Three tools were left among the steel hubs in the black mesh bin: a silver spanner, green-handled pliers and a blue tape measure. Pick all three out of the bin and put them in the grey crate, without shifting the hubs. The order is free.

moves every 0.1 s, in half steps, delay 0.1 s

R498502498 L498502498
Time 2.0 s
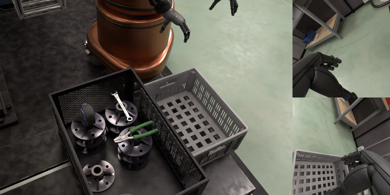C551 R536680476500600500596500472080t513490603i518589604m503589605r489590602e537569466 L594687531500600500404500528081t513510603i518411604m503411605r489410602e563567550

R500508498 L500508498
R498522498e513500513 L498520496e517510515
R496534496e513512513 L496530496e517522515
R496534496e513510513 L498532498e517522515
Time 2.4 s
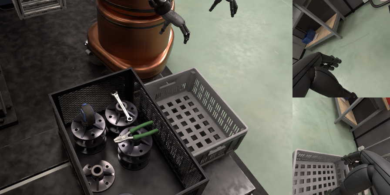C551 R536684476500600500596500472080t513490603i518589604m503589605r489590602e537573466 L594691531500600500404500528081t513510603i518411604m503411605r489410602e563571550

R498520496e513498513 L500518496e517510515
R500510498 L498508498e517500515
L498502498e519492517
L500502498
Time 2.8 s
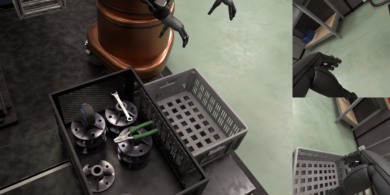C551 R536687476500600500596500472080t513490603i518589604m503589605r489590602e537575466 L594693531500600500404500528081t513510603i518411604m503411605r489410602e563574550

hold
hold
hold
Ri501500500r500493501
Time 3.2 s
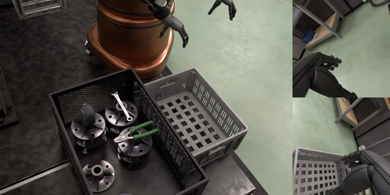C551 R536687476500600500596500472080t513490603i518589604m503589605r489590602e537575466 L594693531500600500404500528081t513510603i518411604m503411605r489410602e563574550

Rm501500500r500468497
Ri502500500m502500500r501447475
Rr502455458
Rr501477462
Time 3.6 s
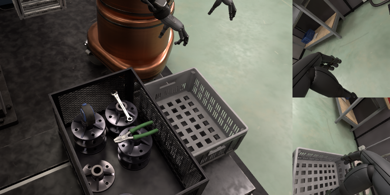C551 R536687476500600500596500472080t513490603i520589604m505589605r491538580e537575466 L594693531500600500404500528081t513510603i518411604m503411605r489410602e563574550

Rr501495479
hold
Rr501500495
R489504491t500511501i500486501m500488500r500501496
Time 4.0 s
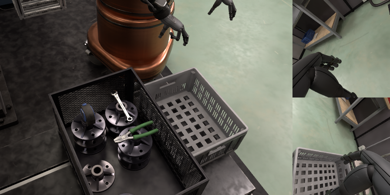C551 R536687476500600500596500472080t513489603i520589604m505589605r492533559e537575466 L594693531500600500404500528081t513510603i518411604m503411605r489410602e563574550

R472504478500504500500t500512501
R455506463500512500500t500513501i500488500m500488500
R445508452500524498500t500505501i500499500m500498500
R440510448500532498500t501519499i500493500m500491499r500500498
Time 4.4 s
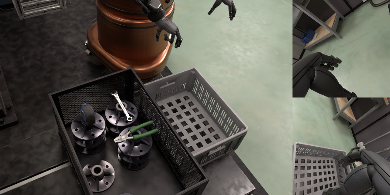C551 R529687471500600500594500466060t513502605i520574605m505577605r491534555e533576463 L594693531500600500404500528081t513510603i518411604m503411605r489410602e563574550

R443508452500536500500t500506500i500496500m500497500r500499500
R447506456500538500500t501518498i499490500m500491499r500500498
R451508459500538500500t499492500i500503500m500501501r500500501
R453508461500538500500m500502500
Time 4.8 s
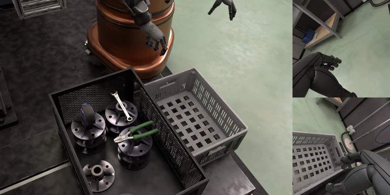C551 R516688460500600500579500439040t513516605i519568606m505570605r491534554e521578457 L594693531500600500404500528081t513510603i518411604m503411605r489410602e563574550

R455508463500538500500e492486499
R457510465500538500500
R462508467500536500500
R462506467500536500500
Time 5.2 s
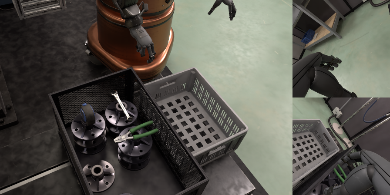C551 R508689453500600500561500421055t512505605i520573606m505573605r491534555e517579455 L594693531500600500404500528081t513510603i518411604m503411605r489410602e563574550

R462506469500538500500
R462506469500538500500
R464506466500538500500
R464506468500538500500
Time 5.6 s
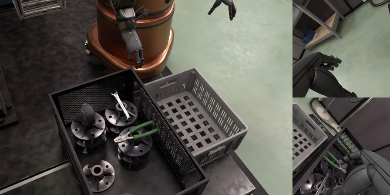C551 R500690447500600500536500407056t512505605i520573605m505573605r491534555e513578454 L594693531500600500404500528081t513510603i518411604m503411605r489410602e563574550

R464506468500538500500
R462504469500538500500
R464506468500536500500
R464506468500536500500
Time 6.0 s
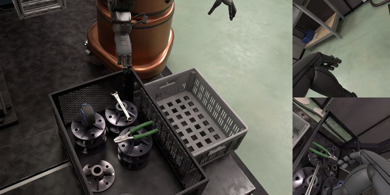C551 R492690440500600501508500400056t512505605i520573605m505573605r491534555e509577453 L594693531500600500404500528081t513510603i518411604m503411605r489410602e563574550

R462506469500538500500
R462508469500538500500
R464508468500538500500
R462508469500538500500
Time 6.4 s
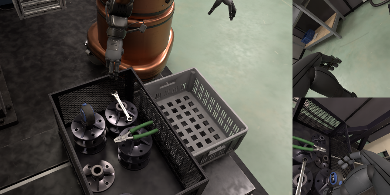C551 R484691434500600500480500402056t512505605i520573605m505573605r491534555e506576452 L594693531500600500404500528081t513510603i518411604m503411605r489410602e563574550

R460510467500536500500
R457512465500536500500
R457514465500538502500
R457518463500538502500
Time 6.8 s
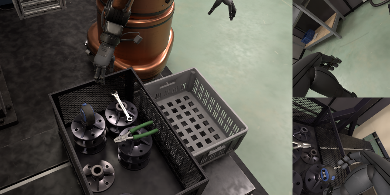C551 R475692427500600500453500412056t512505605i520573605m505573605r491534555e504577452 L594693531500600500404500528081t513510603i518411604m503411605r489410602e563574550

R457522461500536500500
R453528461500536500500
R451536459500538500500
R457550463500536500500
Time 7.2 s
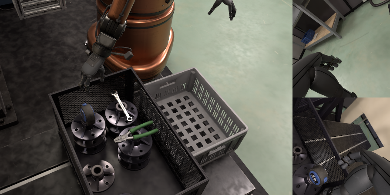C551 R465697419500600500430500429056t512505605i520573605m505573605r491534555e504583452 L594693531500600500404500528081t513510603i518411604m503411605r489410602e563574550

R466564468500530500500
R478566477500518500500
R491558489500508502500
R496540494
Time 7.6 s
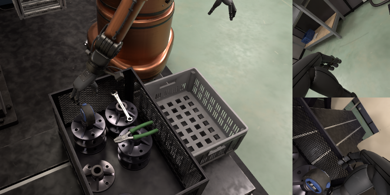C551 R459709414501600501418501443056t512505605i520573605m505573605r491534555e507600453 L594693531500600500404500528081t513510603i518411604m503411605r489410602e563574550

R498520496498500500500
hold
hold
hold
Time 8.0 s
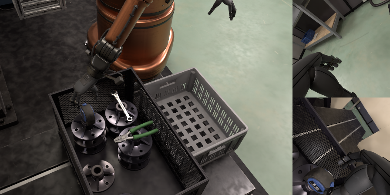C551 R459712414500600500418500443056t512505605i520573605m505573605r491534555e507605455 L594693531500600500404500528081t513510603i518411604m503411605r489410602e563574550

hold
hold
R497508492
hold
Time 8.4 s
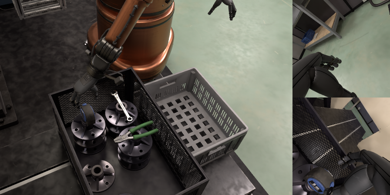C551 R459712414500600500418500443056t512505605i520573605m505573605r491534555e507605455 L594693531500600500404500528081t513510603i518411604m503411605r489410602e563574550

R496508494
hold
hold
hold
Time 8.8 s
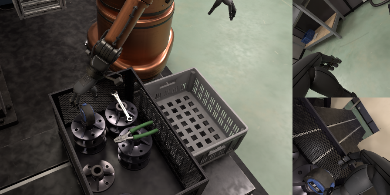C551 R459713414500600500418500443056t512505605i520573605m505573605r491534555e507606455 L594693531500600500404500528081t513510603i518411604m503411605r489410602e563574550

R496520496500506500500
R494538496500510500500
R494550494500510500500
R493552492500510500500
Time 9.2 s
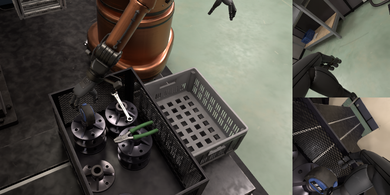C551 R458719414501600500415501448056t512505605i520573605m505573605r491534555e509615458 L594693531500600500404500528081t513510603i518411604m503411605r489410602e563574550

R494548494
R495538492
R495522492
hold
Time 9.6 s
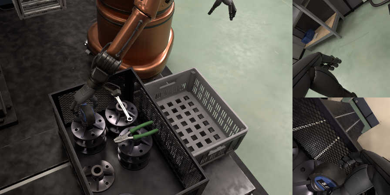C551 R458726414501600501413501450056t512505605i520573605m505573605r491534555e510625463 L594693531500600500404500528081t513510603i518411604m503411605r489410602e563574550

hold
hold
R499508492
Rt501503500i500496500m500495500
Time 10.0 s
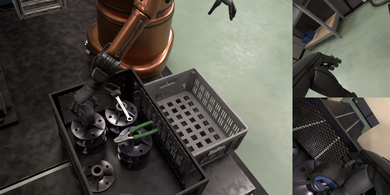C551 R457726414501600500413501450056t512505605i520573605m505573605r491534555e510625463 L594693531500600500404500528081t513510603i518411604m503411605r489410602e563574550

hold
Rt500503500i500496500m500495500
Rt500503500i500495500m500495500
Rt500503500m500495500
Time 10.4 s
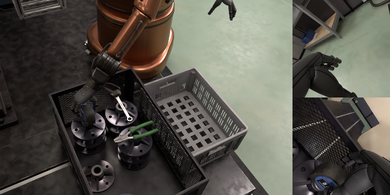C551 R458726414501600500413501450048t513508605i520569606m505568605r491534555e510625464 L594693531500600500404500528081t513510603i518411604m503411605r489410602e563574550

R497506492t500503500i500495500m500495500
Rt500504500i500495500m500495500
Rt500504500i500495500m500495500
Rt500504500i500494500m500495500
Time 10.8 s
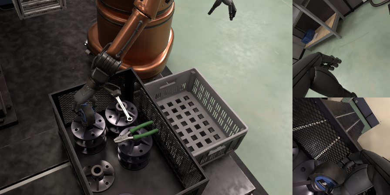C551 R458726414501600500413501450038t513511605i520563606m505562605r491534555e510625464 L594693531500600500404500528081t513510603i518411604m503411605r489410602e563574550

Rt500505500i500494500m500495500
Rt500505500i500494500m500495500
Rt500501500i500494500m500495500
Rt500502500i500498500m500499500
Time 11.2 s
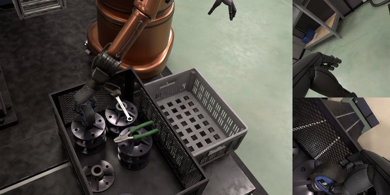C551 R458726414501600500413501450029t513515605i520557606m505557605r491534555e510625464 L594693531500600500404500528081t513510603i518411604m503411605r489410602e563574550

Rt501517496i499493497m500494497r500500499
Rt503532490i498487495m500488494r500500497
Rt504541483i498482493m499483492
Rt504539484i498481493
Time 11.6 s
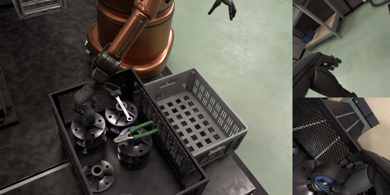C551 R458726414501600500413501450026t513517605i520555605m506556605r491534553e510625464 L594693531500600500404500528081t513510603i518411604m503411605r489410602e563574550

Rt504539483i497480492m499481491r500500498
Rr500500498
Rr500500498
R497504492
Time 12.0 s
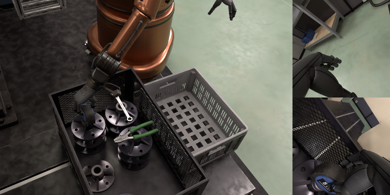C551 R458726414501600500413501450025t513517605i519555605m507556605r491534551e510625464 L594693531500600500404500528081t513510603i518411604m503411605r489410602e563574550

Rr500501498
hold
hold
R500492494r500501498
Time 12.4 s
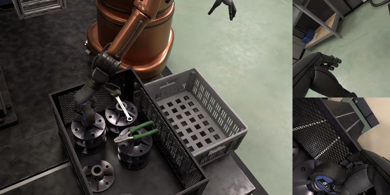C551 R458726414501600500413501450025t513517605i519555605m507556605r491535549e510625463 L594693531500600500404500528081t513510603i518411604m503411605r489410602e563574550

R500474494
R500452496
R502434498500498500500
R516418503502490500500
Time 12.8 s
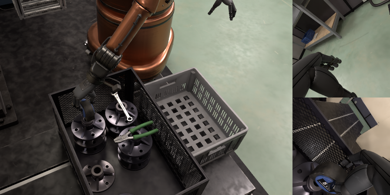C551 R458717414500600500413500450025t513517605i519555605m507556605r491536547e510617459 L594693531500600500404500528081t513510603i518411604m503411605r489410602e563574550

R535414510502484500500
R558426520502478500500
R576444527504474500500
R586462530504472498500
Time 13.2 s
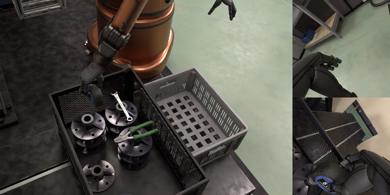C551 R468700418500600501421501439025t513517605i519555605m507556605r491536547e511592453 L594693531500600500404500528081t513510603i518411604m503411605r489410602e563574550

R590476532504470498500
R595490534504468500500e570448529
R599500535504466500500e577462535
R597504533504464498500
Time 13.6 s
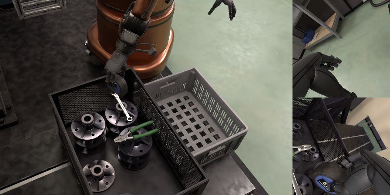C551 R489695426500600504438503422025t513517605i519555605m507556605r491536547e520580456 L594693531500600500404500528081t513510603i518411604m503411605r489410602e563574550

R595504534504464498500
R590506532502464498500
R590510532502464498500
R588518532504464498500
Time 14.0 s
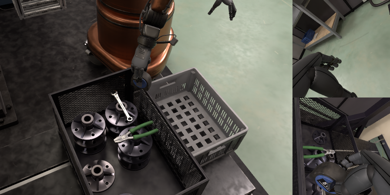C551 R509696433500600505461505408025t513517605i519555605m507556605r491536547e530578461 L594693531500600500404500528081t513510603i518411604m503411605r489410602e563574550

R586530532504464500500
R580546529504464500500
R572560527504464498500
R558578520504464498500
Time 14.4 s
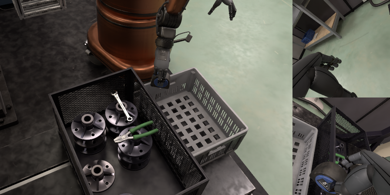C551 R528703440498600508488508401025t513517605i519555605m507556605r491536547e539582466 L594693531500600500404500528081t513510603i518411604m503411605r489410602e563574550

R543592515504464498500
R527602508502466498500
R514604505502468498500
R504606502502468498500
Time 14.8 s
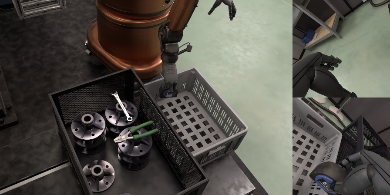C551 R536723443497599510514510402025t513517605i519555605m507556605r491536547e540600469 L594693531500600500404500528081t513510603i518411604m503411605r489410602e563574550

R500606498502470498500
R500608498502474498500
R502606496502478498500t505538483i499480493m497480491r500501500
R502600496502486498500
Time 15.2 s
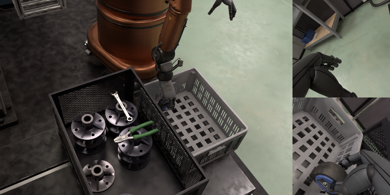C551 R537749443495599511537512408025t513518605i519556605m506556605r491536547e528629474 L594693531500600500404500528081t513510603i518411604m503411605r489410602e563574550

R502592494502492498500
R502576494i497481493m501483492
R502554496
R504530496
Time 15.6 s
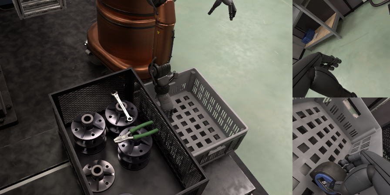C551 R537764443495599511540512409025t515517605i519556606m502555605r491537547e518644482 L594693531500600500404500528081t513510603i518411604m503411605r489410602e563574550

Ri499479492
hold
hold
Rt501539483i495482493m502483492
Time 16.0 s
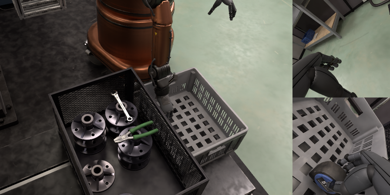C551 R537765443495599511540512409025t515517605i523555605m502555605r491537547e515649486 L594693531500600500404500528081t513510603i518411604m503411605r489410602e563574550

hold
R504508494
Ri497480492m500482491
R504510496
